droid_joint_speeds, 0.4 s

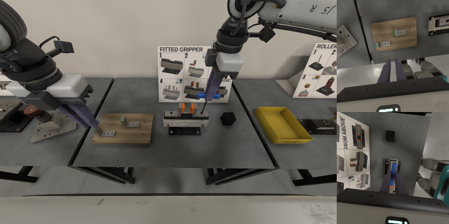R joints 109 37 -95 100 -74 93 -22, 450 -150 1070, 1 0 -100, -100 7 -1, 15. L joints 99 63 -80 129 -75 102 -113, 334 247 1058, 0 0 -100, -1 -100 0, 16. Torso joints 399. Base. Head 0 52. Camera 145 0 1361, 62 0 -79, 0 -100 0

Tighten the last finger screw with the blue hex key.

[0.12, -0.03, -0.16, -0.02, 0.09, -0.09, 1.76, 0.96, 0.00, 0.00, 0.00, 0.00, 0.00, 0.00, 0.00, 0.88, 0.001, 0.000, 0.000, 0.000, 0.00, 0.00]
